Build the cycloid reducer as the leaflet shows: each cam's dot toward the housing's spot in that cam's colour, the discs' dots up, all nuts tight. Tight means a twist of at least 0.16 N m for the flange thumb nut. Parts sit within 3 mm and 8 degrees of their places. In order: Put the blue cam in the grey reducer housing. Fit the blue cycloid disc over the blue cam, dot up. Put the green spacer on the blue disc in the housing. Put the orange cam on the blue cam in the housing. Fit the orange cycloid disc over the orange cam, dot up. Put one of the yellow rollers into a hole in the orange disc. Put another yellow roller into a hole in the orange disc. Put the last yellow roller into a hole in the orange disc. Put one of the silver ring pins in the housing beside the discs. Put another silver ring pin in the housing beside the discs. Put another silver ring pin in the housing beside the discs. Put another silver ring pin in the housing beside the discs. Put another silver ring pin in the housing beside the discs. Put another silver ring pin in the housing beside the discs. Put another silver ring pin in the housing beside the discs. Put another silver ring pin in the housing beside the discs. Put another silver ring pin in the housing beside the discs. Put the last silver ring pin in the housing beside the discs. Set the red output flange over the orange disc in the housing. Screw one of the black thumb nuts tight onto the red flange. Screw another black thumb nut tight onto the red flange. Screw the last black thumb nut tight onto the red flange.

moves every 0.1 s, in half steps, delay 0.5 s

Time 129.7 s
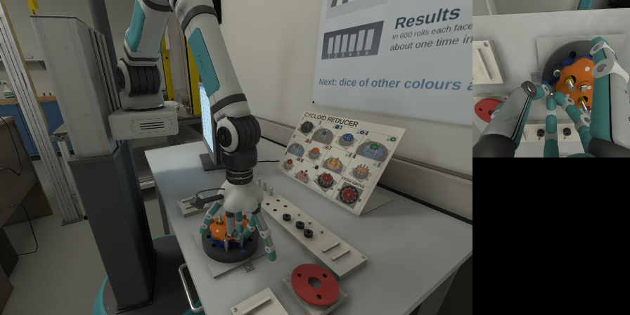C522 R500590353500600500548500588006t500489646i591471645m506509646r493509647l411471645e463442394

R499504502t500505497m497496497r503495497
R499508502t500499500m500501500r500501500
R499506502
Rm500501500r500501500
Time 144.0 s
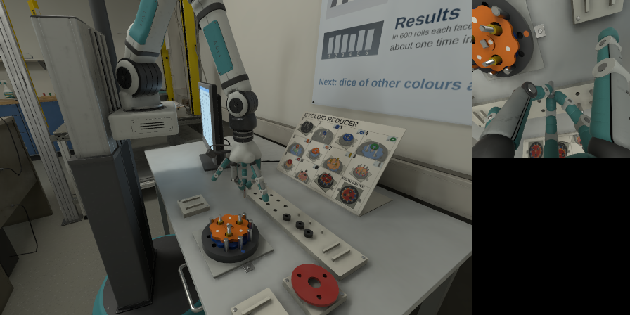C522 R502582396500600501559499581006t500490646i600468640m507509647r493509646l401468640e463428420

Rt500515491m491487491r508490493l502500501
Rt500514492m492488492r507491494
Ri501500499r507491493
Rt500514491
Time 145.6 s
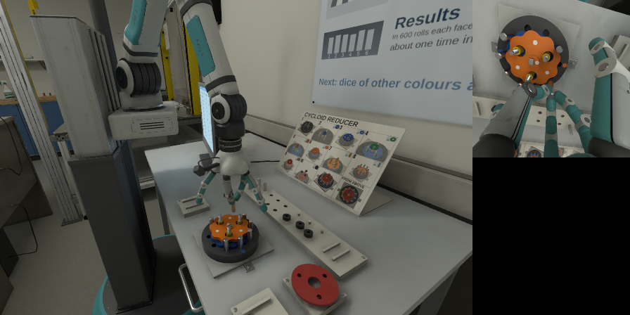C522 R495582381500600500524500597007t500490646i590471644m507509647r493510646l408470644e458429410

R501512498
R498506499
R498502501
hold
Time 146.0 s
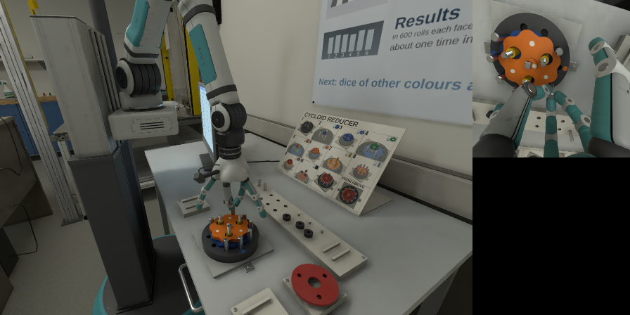C522 R494588381500600500524500597007t500490646i590471645m507509647r493510646l408470644e461432407

hold
R498504499t500510494m494490493r506493495
R498510499t500504498m498497498r502497498
Rt500499500m500501500r500501500
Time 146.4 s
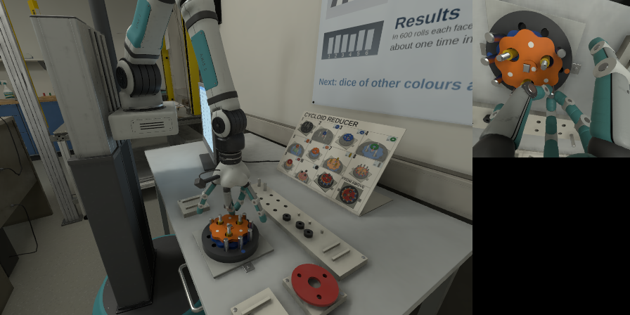C522 R494591380500600500524500597007t500490646i590471645m507509647r493510646l408470644e463434406

Rm500501500
Rr500501500
R499496502t500499499m500500499r499501499
R499480502t500497499m502502499r498502499
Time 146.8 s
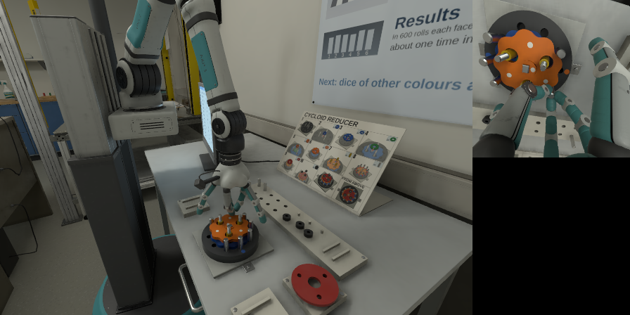C522 R494591380500600500524500597007t500489646i590471645m507509647r493510646l408470644e463434405

R501462504500502500500t500492500i508497496m505506500r496505500l493498496
R511450520500516500500t500492501i513496493m505506500r496506501l488496492
R524448542500532500500i513496492r497504501l487496492
R540466567499550502500i513496491m501502500l488496492
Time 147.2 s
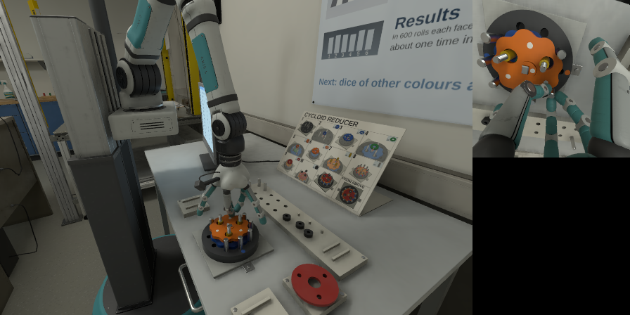C522 R494592380500600500524500597011t500488647i590471645m508511647r492512647l408470644e464435405

R552488584500566500500i511496491l490497492
R557498590502572501500i509497493
R557500590502572499500
R557500590501570498500i503499498l496499496
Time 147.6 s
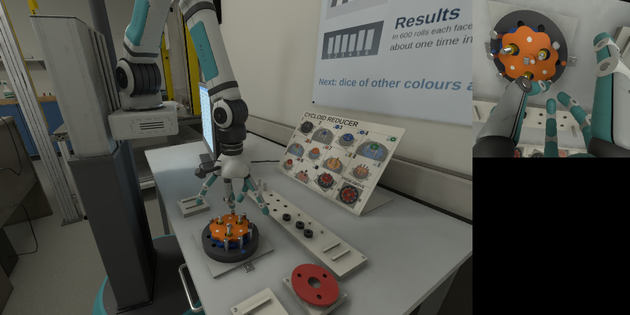C522 R496584383500600500533500595024t500480647i599468640m512516647r488516646l401468640e461430409

R554510591501570498500
R554528591502572499500
R550538582502566499500
R536538557502546499500i502499498
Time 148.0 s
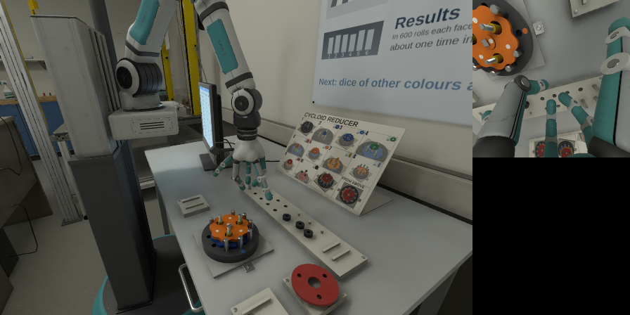C522 R508581402499600500574501568026t500479647i611464631m512517647r488517647l392465633e463428420

R519530530502526499500
R506516510
Ri501500499
R498498499
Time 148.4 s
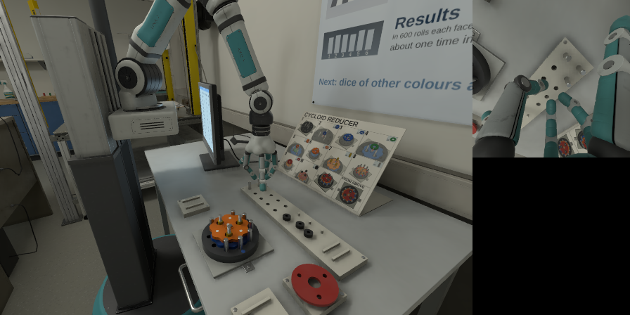C522 R520585422500600499598501520026t500479647i611464631m512517647r488517647l391465633e472431431

R498498499500500500500
hold
hold
R498502499
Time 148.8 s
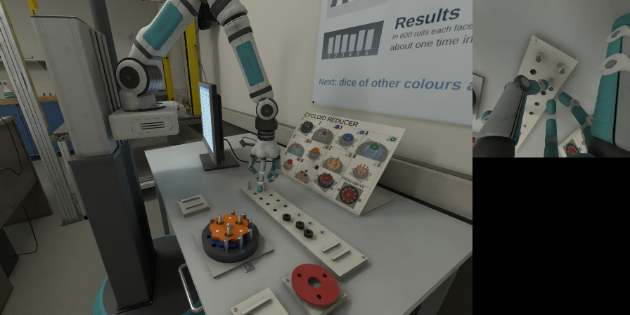C522 R524590428500600500600500503026t500479647i613463629m512517647r488517647l391465633e478436434

R498508499
R500518500
R500524500t500502500m499499500r501499500
R498520499t500506500m497496500r503496500
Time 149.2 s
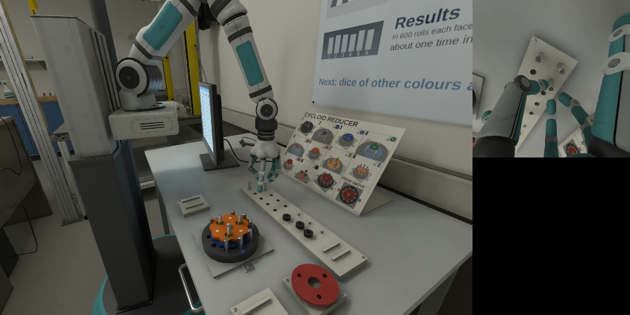C522 R524590428500600500600500503026t500479647i613463629m512517647r488517647l391465633e478436434

R498510499
R498504499t500506500m497496500r503496500
Rt500506500m497496500r503496500
Rt500506500m497496500r503496500
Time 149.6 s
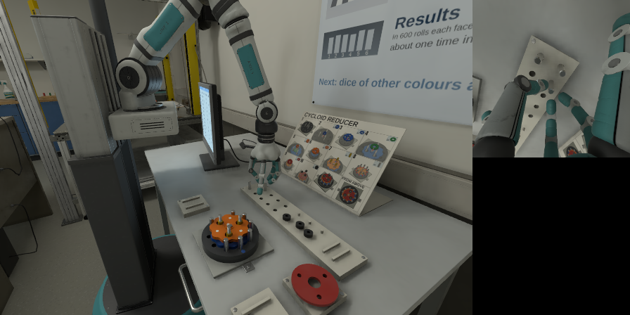C522 R524593428499600500600501503026t500479647i613463629m512517647r488517647l391465633e480438434

Rt500506500m497495500r503496500
R498496499t500501499m497495499r501499499
R498482499t500506496i499500501m497496497r503496497
R499464498t500514491i496501504m493491493r507490493l498499498
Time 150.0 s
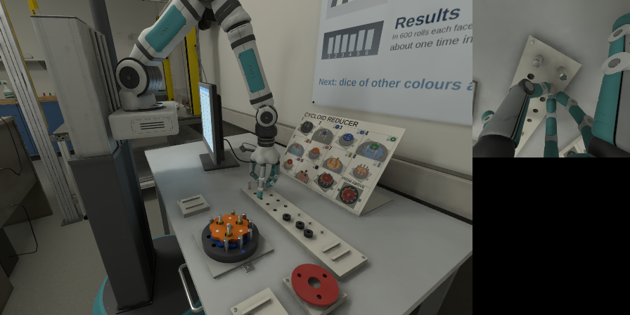C522 R524596428500600500600500503015t500485647i613463629m509513647r490513647l391465633e482440434

R492442492t500521486i494502505m490487489r511485489l502500501
R483432479t500516490i494502506m492489492r509488492l505501504
R460452450500502500500t500515491i494502505l505502504
R436480421t500517490i494502505m492488491r510487491l503501503
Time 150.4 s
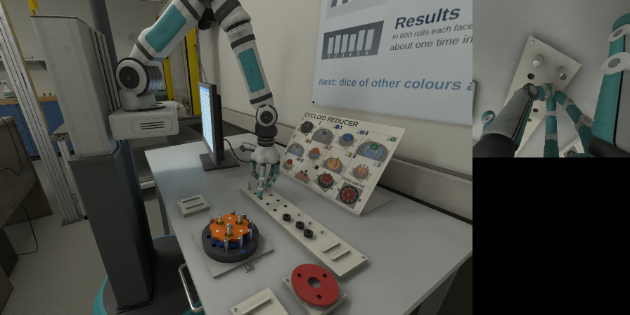C522 R523595428500600500600500503010t500488648i613463629m507510648r492511647l391465633e482440434

R423494401500502500500i494502505l502501501
R417498393500502500500t500519488i494502504m491486490r511485489
R414500390t500521485m489485488r511483487l502501501
R413500392498502501500t500520486l505502503
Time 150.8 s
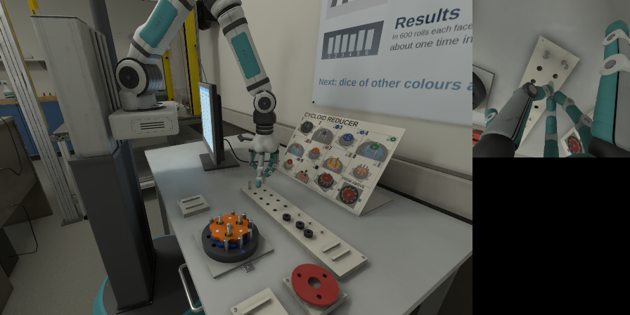C522 R521583424500600500600500503007t500490646i607465634m506509646r492511647l397466637e474432434

R418500397i496501502l506502504
R427500410498502501500i495502503l506502503
R450498439i494502503l504501502
R473498468
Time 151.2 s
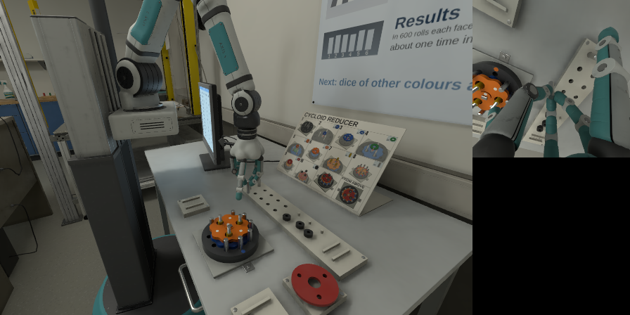C522 R504582403500600501600500502007t500491647i600467640m507509646r493511647l400467640e464428423

R489500487i496501502l503501501
Ri496501502r512484487
hold
hold
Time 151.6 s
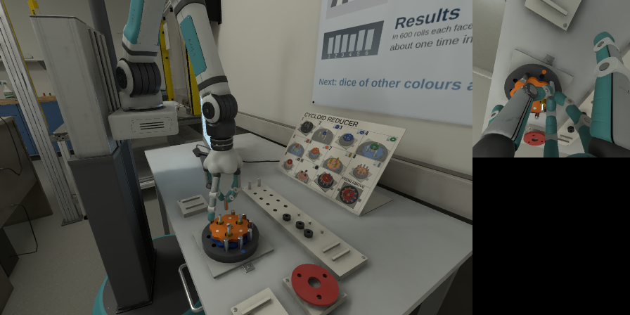C522 R488582382501600501600499500006t500491646i596469642m506509646r492510647l406470643e456427411

R499506502
R497514503
R498524501
R498530499
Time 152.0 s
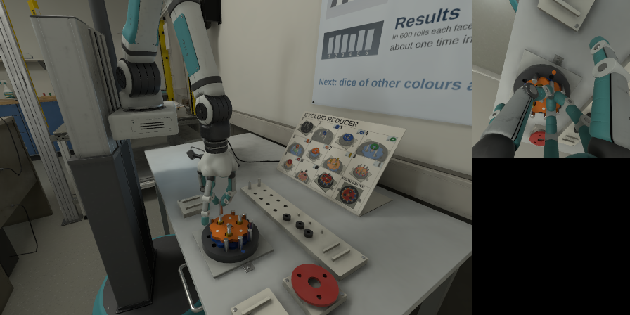C522 R486582379500600500600500500006t500491646i591470645m506509646r492510646l410471644e454427409

R500526500
R500518500
R500512500
R500508500
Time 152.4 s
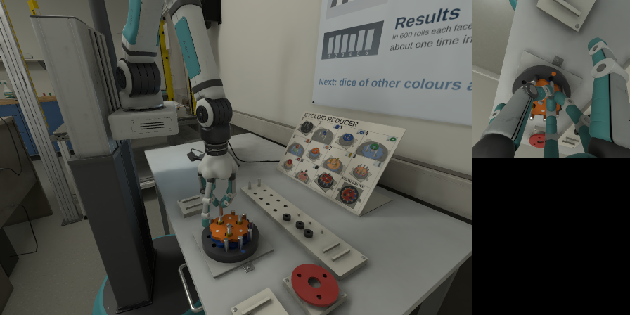C522 R485584379500600500600500500006t500491646i589471645m506509646r493511646l410471645e455428408

hold
hold
R498498499
hold
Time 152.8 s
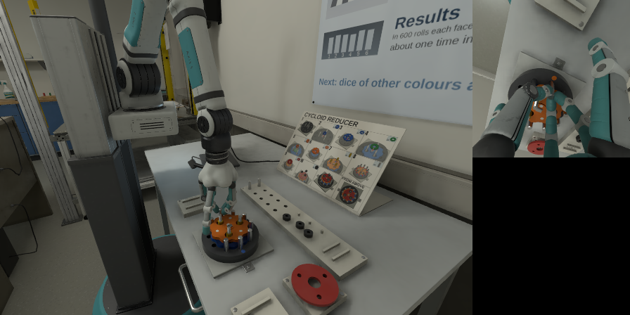C522 R485590379500600500600500500006t500491646i589471645m506509646r493511646l410471645e459432404

R498500499t500515490m492488491r509487491l501500500
R500504500t500505497m497496497r503495497l501500500
R499508502t500499500m500501500r500501500l499500500
R499506502m500501500r500501500l499500500
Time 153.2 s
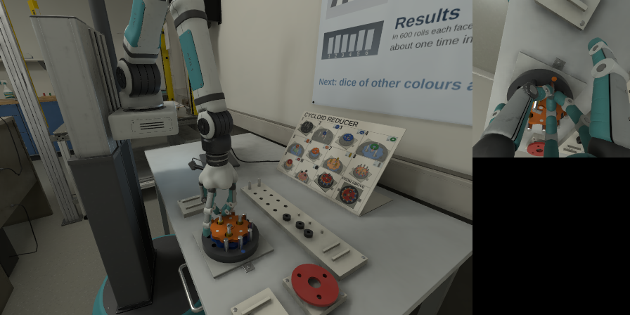C522 R486591379500600500600500500006t500491646i589471645m506509646r493511646l410471645e459433404

Rm500501500r500501500
Rt500500499m500501499r500501499
R498496501t500498499m501502499r498502499
R498480501t500492499i508498496m504506499r496506499l493498496
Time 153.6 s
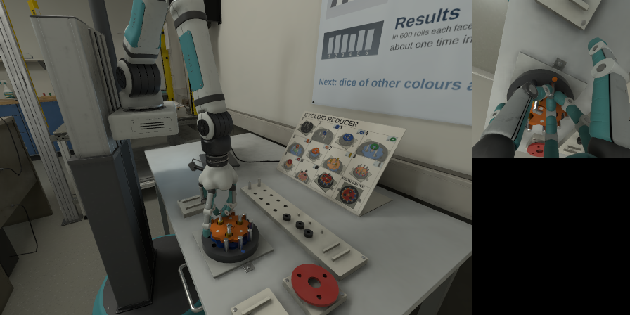C522 R486592379500600500600500500008t500490647i589471645m507510646r492511647l411471645e460433403

R501462504502502501500t500489500i513496492m505507501r494508500l487496492
R510450523500508500500t500492501i516495490m504505501r496505501l487496492
R522448549500516500500t500497501i513496491m502502501r499501501l488496492
R538466589500528500500i512496491l491497493
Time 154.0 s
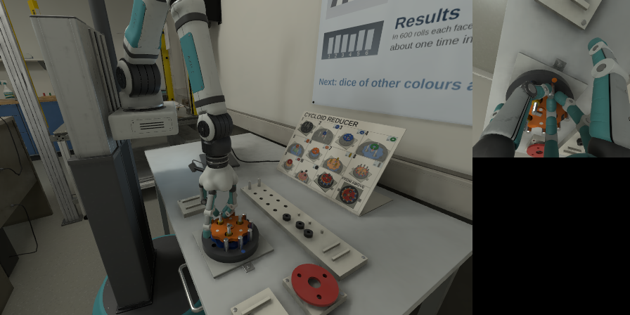C522 R486592379500600500600500500011t500488647i589471645m508511646r491512647l410471645e460434403

R555488618500536500500l492497494
R561500635500540500500i505498495l494498495
R561504636502544499500l496498496
R558520632502542499500l498499498
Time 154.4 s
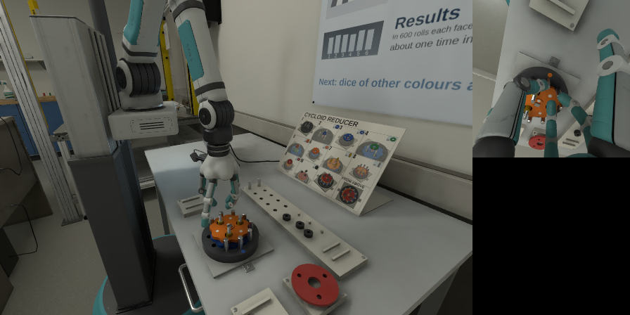C522 R487584382500600500600500496028t500478647i602467638m512517646r487519646l398467638e457429408

R553538618502536499500
R538542583502526499500i501500499
R519536546502514499500
R506520518502506499500
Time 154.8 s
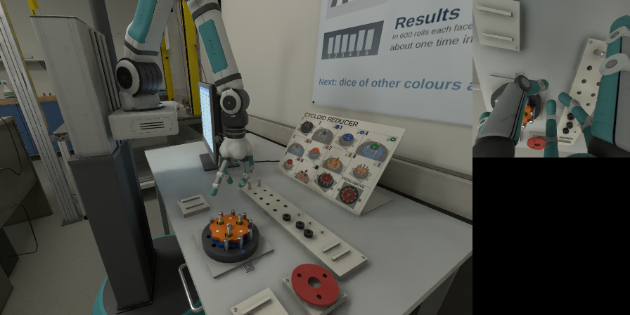C522 R499581408499600499595500468026t500479647i611464631m512517647r488517647l389464631e460425423

hold
hold
hold
R500500500
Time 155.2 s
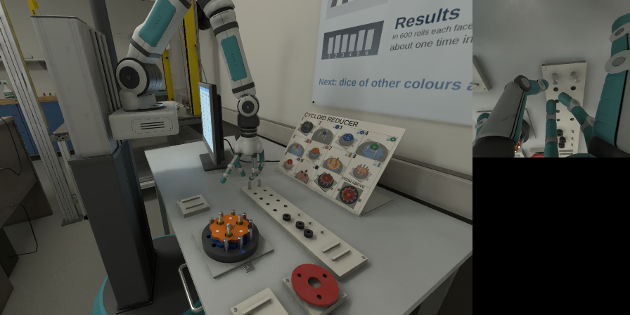C522 R509588430499600499585500447026t500479647i612463629m512517647r488517647l387463629e471430435

R501500498
R501500498
hold
hold
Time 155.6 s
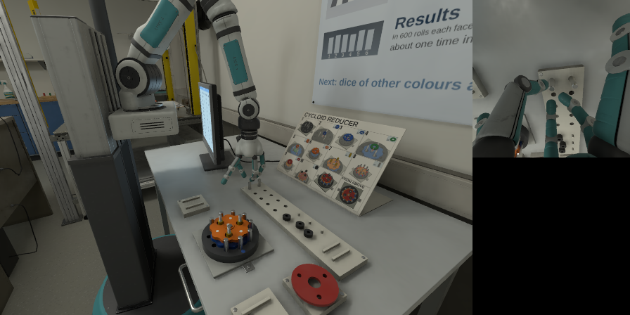C522 R509590432499600500584500445026t500479647i613463629m512517647r488517647l387463629e474432436

hold
R498502499501500498500
R498508499
R499516498
R501522498t500503500m499498500r501498500
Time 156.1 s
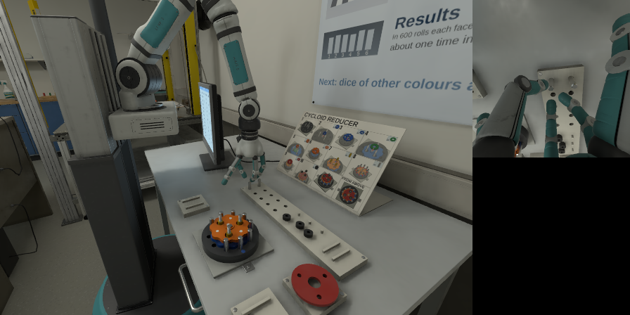C522 R509590432499600500584500445026t500479647i613463629m512517647r488517647l387463629e474432436

R498520499t500506500m497496500r503496500
R498512499m497496500r503496500
Rt500506500m497495500r503496500
Rt500506500m497495500r503495500
Rt500506500m497495500r503495500
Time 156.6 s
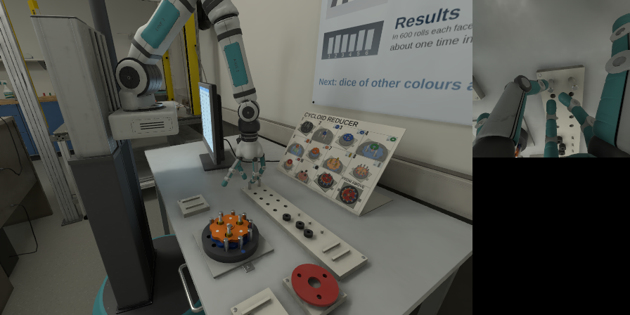C522 R510592431500600500584500445026t500479647i613463629m512517647r488517647l387463629e476434436

Rt500506499m496495499r503495499
Rt500502499m499498499r501499499
Rt500510494i499500501m495493495r505493495l502501502
Rt500517488i497501503m491488490r509488490l506502505
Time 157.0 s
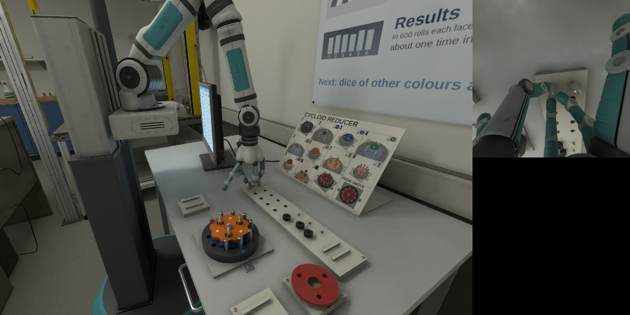C522 R510596431500600500584500445016t500485647i613463629m510513647r490514647l387463629e478436435

R496498499t500522484i495502505m488484487r512484487
Ri494502505l506502505
R498498499t500520486i494502505l506502505
Ri494502505l506502505
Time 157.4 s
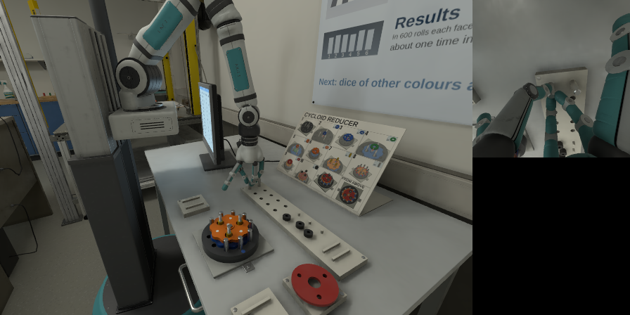C522 R510596431500600500584500445009t500489648i613463629m508510648r492511648l387463629e478436435

Ri494502504l506502504
R498490499i494502504l506502504
R498476499i494502504l506502504
R497450495i493502504l507502504
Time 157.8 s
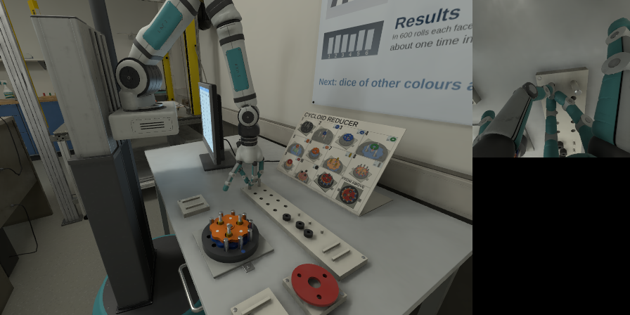C522 R509596431500600500584500445006t500491646i609465633m507509646r493510646l393465634e478436435

R495418488i493502504l507502504
R483402464i493502504
R465404430500498500500i495502503l505502502
R452428400i495502503
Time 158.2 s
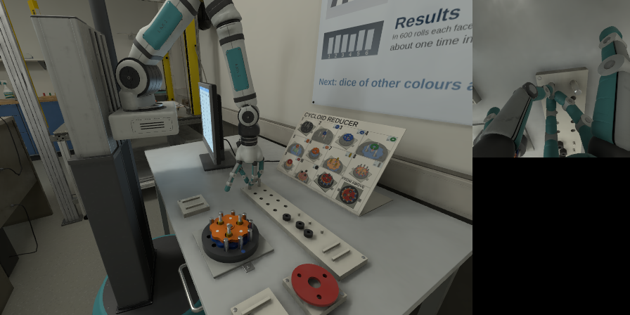C522 R509595431500600500584500445006t500491646i601467638m507509646r493510646l400467639e477435435

R446464384499498502500
R443488375
R441498372499498502500
R441504372
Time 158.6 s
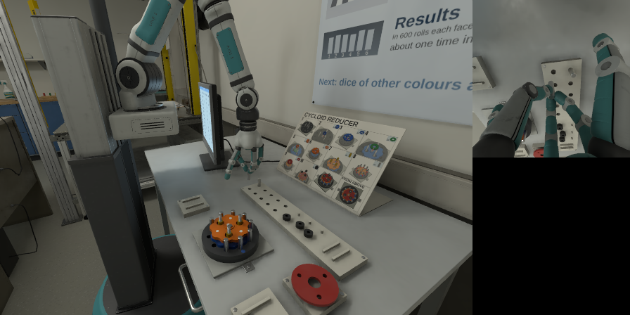C522 R508579428501600500584499446006t500491646i594469642m507509646r493510646l407469643e463425435

R441510374498498501500
R442526379
R447552388498498501500
R459560412498498501500
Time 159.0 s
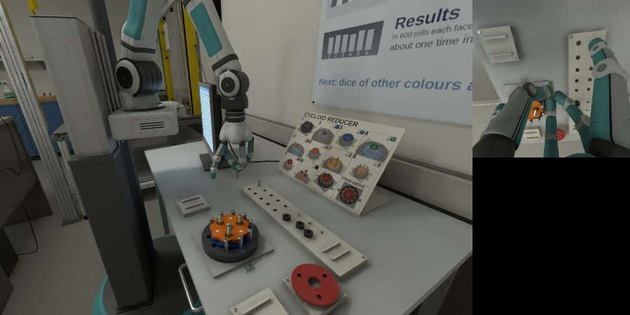C522 R497569404501600501585500447006t500491646i589471645m507509646r493510646l411471645e449419427

R475546448
R488526476
hold
hold
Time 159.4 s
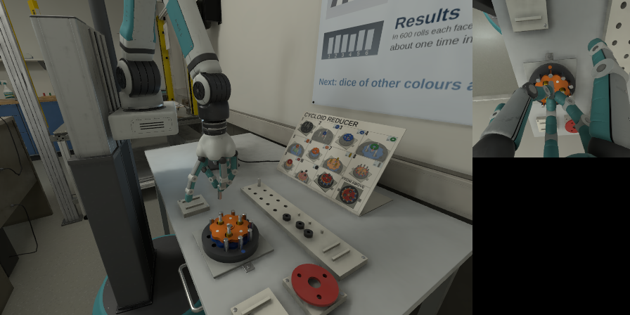C522 R484572377501600501586500448006t500491646i589471645m507509646r493510646l411471645e447422413

hold
hold
Rt500519487m487485487
R501498502
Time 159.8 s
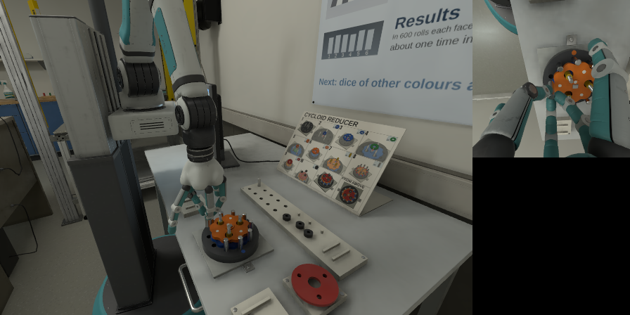C522 R478582363500600501586500449006t500491646i589471645m507509646r493510646l411471645e449429401

hold
hold
hold
R500508500
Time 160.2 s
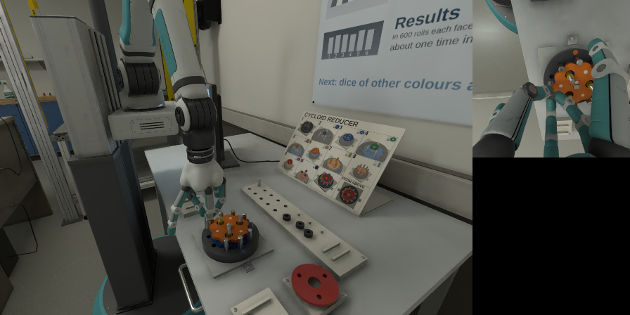C522 R478582363500600500586500449006t500491646i589471645m507509646r493510646l411471645e449429401

R498516501
R498524501
R499528502500498500500
R502526501
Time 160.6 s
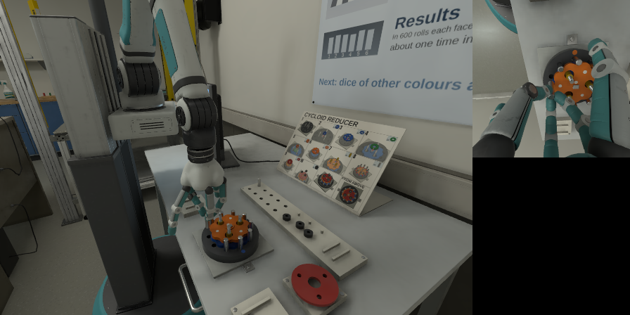C522 R478582363500600500586500449006t500491646i589471645m507510646r492510646l411471645e449429401

R501520502
R499512502
R499508502
hold
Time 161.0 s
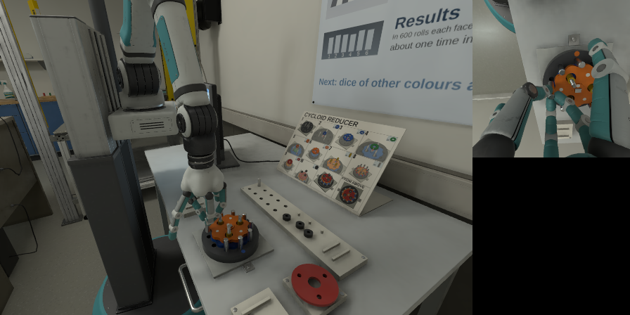C522 R478586364500600500586500449006t500491646i589471645m507510646r492510646l411471645e451431399

hold
hold
R498504499t500510494m494492494r507492494
R498508499t500500501m500499500r500499500
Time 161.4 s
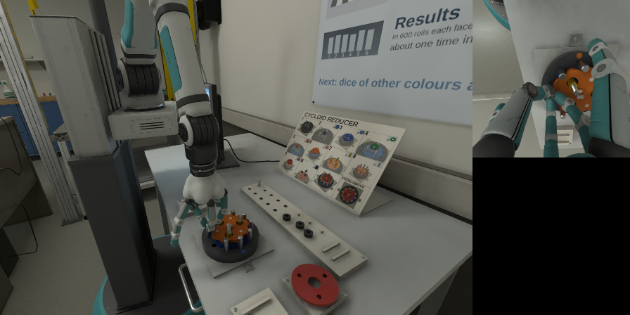C522 R478590364500600500586500450006t500491646i589471645m507510646r492510646l411471645e453434396

R499506502t500499500m500501500r500501500
Rm500501500r499501500
Rt500500498
R499496502t500499499i502499499m501501499r500501499l498500499
R500482500t500495499i503499499m503504499r497504499l497499499
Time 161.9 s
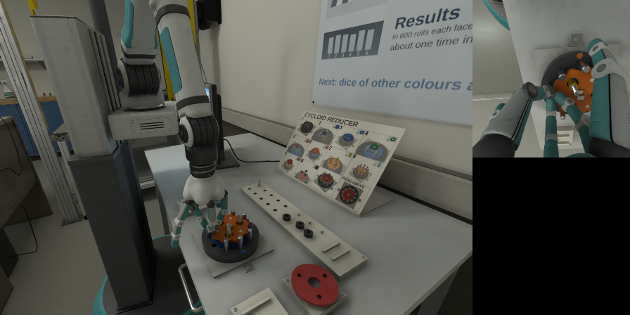C522 R478592363500600500586500450007t500490646i589471645m507510646r492510646l411471645e454435395

R499462502500502500500t500490500i513496493m506508500r495508500l487496493
R503440511500508500500t500492500i516495490m504506500r496506500l484495491
R513432528500516500500i516495489m502503501r498503501l485495490
R533454561500538500500i512496490l488496491
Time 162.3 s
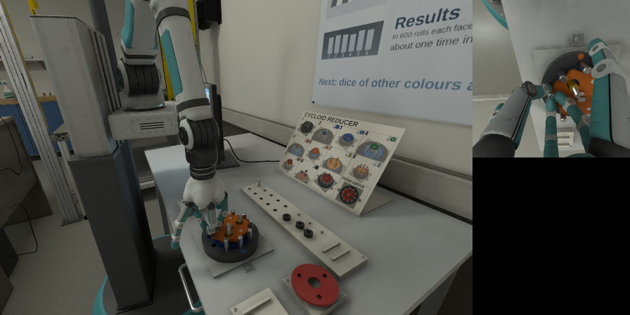C522 R478592364500600500586500450011t500488647i589471645m508511647r491512647l411471645e454436395

R550482590500558500500i508497493
R557496602500566500500l495498495
R559500605501568498500i503499497
R557500604502568499500
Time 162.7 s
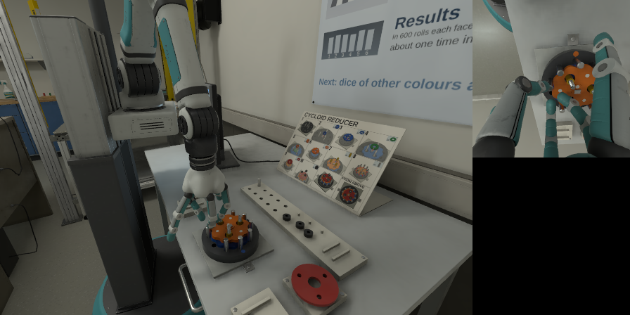C522 R479584364500600500585500447025t500480646i599468640m512516646r488517646l400468640e451430400

R555500602502566499500l496499496
R554500599501564498500l496499496
R556502600501566498500l496499496
R557502602502566499500l496499496
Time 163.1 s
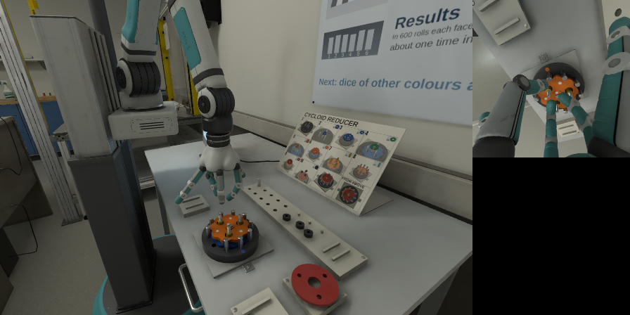C522 R489578382500600499559500419026t500479646i611464631m512517647r487517647l388464631e453425412

R557512604502568499500l496499496
R559538605502568499500l496499496
R553554595502562499500
R536550566502544499500
